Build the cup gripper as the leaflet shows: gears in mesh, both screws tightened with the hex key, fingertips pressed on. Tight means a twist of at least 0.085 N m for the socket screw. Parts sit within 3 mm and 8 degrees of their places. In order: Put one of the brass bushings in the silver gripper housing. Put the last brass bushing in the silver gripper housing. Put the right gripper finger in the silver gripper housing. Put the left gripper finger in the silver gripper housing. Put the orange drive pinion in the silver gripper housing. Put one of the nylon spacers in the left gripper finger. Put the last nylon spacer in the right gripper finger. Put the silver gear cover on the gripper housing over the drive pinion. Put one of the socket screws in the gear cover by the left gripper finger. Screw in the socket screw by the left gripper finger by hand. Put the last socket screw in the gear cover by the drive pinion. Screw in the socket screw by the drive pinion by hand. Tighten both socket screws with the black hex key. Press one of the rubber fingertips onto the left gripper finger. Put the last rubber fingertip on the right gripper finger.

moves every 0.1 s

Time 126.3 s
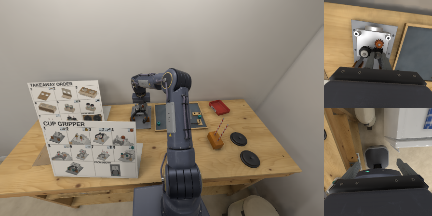C545 R602609229500600500510500401110e549533173 L467654405500600501600500508020e513563350 E584545

L499502500
hold
hold
L499501500
hold
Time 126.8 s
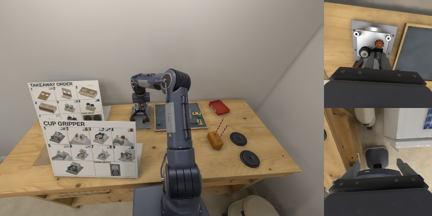C545 R602609229500600500510500401110e549533173 L466654406500600500600500508020e513564351 E584545

L499502499
hold
L498501500
L497501500
L497501501
L496501501
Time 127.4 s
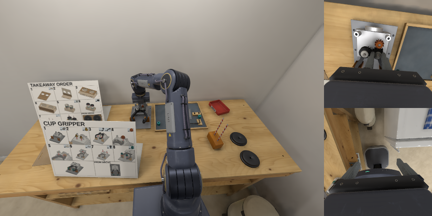C545 R602609229500600500510500401110e549533173 L466654406501600499600499508020e512565352 E584545

L499499499500500500500
hold
hold
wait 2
L499500500500500500515
L499500500500500500510
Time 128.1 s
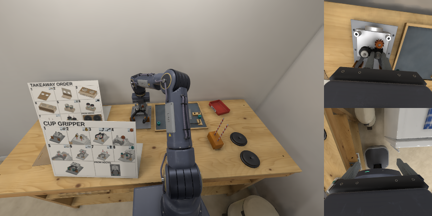C545 R602609229500600500510500401110e549533173 L466654406501600499600499508020e512564351 E584545

hold
hold
hold
hold
hold
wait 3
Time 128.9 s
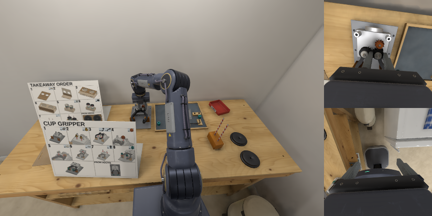C545 R602609229500600500510500401110e549533173 L466654406501600499600499508030e512565351 E584545

L500499498
hold
hold
L500499499
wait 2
L500495499
L501490499
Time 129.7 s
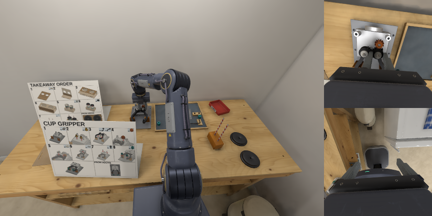C545 R602609229500600500510500401110e549533173 L467654406501600499600499508030e513564351 E584545

L501481498
L501473497500501500500
L507474498501505500500
L518483498501511500500
L528492498500516500500
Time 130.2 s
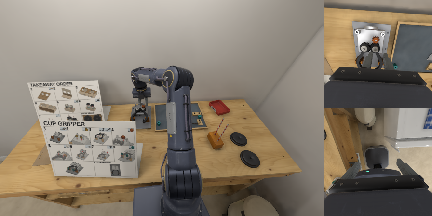C545 R602609229500600500510500401110e549533173 L470644405501600500600499500030e515558346 E584545

L532496498500519500500
L533497499500520500500
L533497499500520500500
L533497499500519500500
L534497498501520500500
